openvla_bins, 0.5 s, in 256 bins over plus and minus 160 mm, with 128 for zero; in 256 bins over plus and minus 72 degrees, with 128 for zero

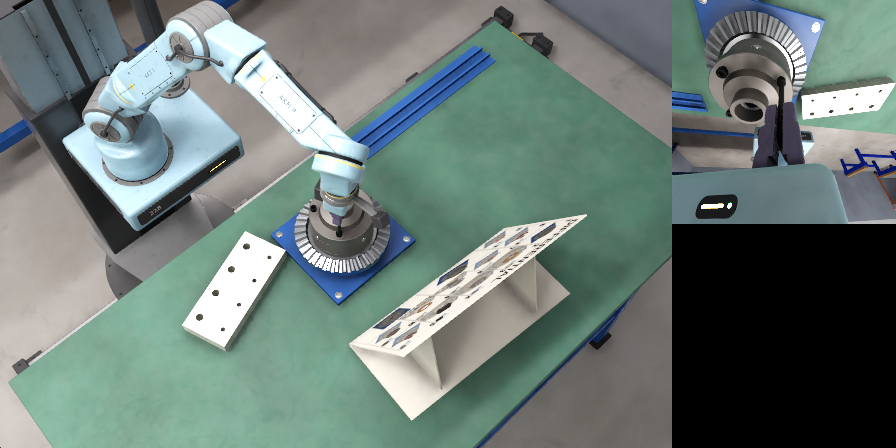R 5 -13 1455, -2 50 87, -41 79 -46, 5. Base. Camera 1453, -4 -49 -87

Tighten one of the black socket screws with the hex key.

129 129 131 128 127 126 0 128 128 128
